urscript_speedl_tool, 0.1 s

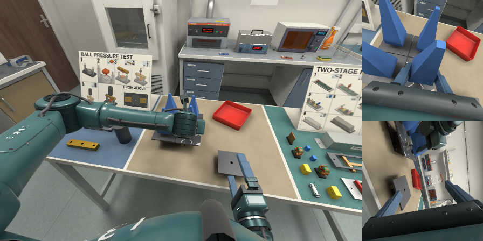R 166 405 225, 1 4 100, 0 -100 4, 110. L 34 406 415, 12 71 70, 98 0 -18, 55. Base. Camera 515, 0 67 74, 100 0 0

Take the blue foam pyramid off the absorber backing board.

speedl(in_tool([0.000, 0.000, 0.000, 0.00, 0.00, 0.00]), a=5) # right
rq_move(0) # right
speedl(in_tool([0.020, -0.004, -0.021, 0.00, 0.00, 0.00]), a=5) # left
rq_move(140) # left
set_base([0.000, 0.000, 0.00])
